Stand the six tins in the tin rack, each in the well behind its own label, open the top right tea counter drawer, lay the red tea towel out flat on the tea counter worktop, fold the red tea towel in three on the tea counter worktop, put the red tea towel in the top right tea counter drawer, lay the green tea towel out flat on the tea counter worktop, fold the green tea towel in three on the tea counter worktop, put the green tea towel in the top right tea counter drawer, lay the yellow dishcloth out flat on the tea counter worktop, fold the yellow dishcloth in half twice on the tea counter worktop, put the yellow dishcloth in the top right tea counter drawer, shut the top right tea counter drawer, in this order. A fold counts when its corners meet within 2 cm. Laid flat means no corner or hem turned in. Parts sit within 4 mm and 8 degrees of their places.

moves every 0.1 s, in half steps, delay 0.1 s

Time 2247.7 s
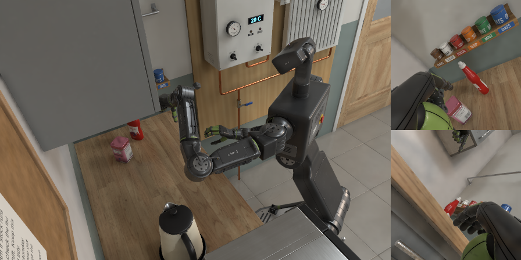C539 R493785584409542501459411479069t515505624i521589625m504589625r488589621l473591609e620770592 L447696528480596519571527436072t515513623i515394624m506456574r490460566l478461559e484693437

R507442535520516479500t500498500i500502500r500502500
R504440535520514479500m500501500r500501500l499503499
R504440535521514478500
R501440536521512478500
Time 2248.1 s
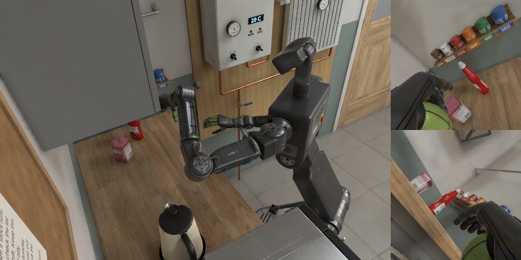C539 R494774592418555517443423472073t515503624i521591625m504590625r488591621l473590609e622767598 L448696528480596519571527436072t515513623i515394624m506456574r490460566l478461559e484693437

R499440535519510477500
R500442533519510477500
R504442531520510475500
R505442529520508475500
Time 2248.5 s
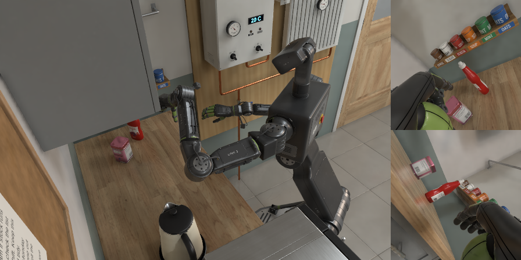C539 R494762600431564532428439466073t515503624i521591625m504591625r488591621l473591609e616761609 L447696528480596519571527436072t515513623i515394624m506456574r490460566l478461559e484693437

R507442526520506475500
R508442524519506474500
R511442524519506474500t500497500i500502500m500503500r500503500l499504499
R512446522520504475500
